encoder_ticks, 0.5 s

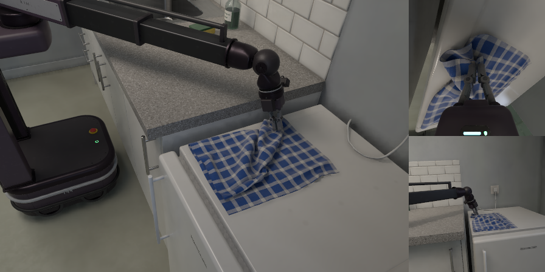R joints 55 272 272 -3 -69 92, 671 -900 876, 16 -32 -93, 52 -77 36, 2. Torso joints 558. Camera 152 -1450 1473, 34 67 -66, 90 -43 3
2672,272,272,2012,1263,3095,2,558

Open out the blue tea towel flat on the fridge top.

2669,245,245,1945,1584,3191,0,559
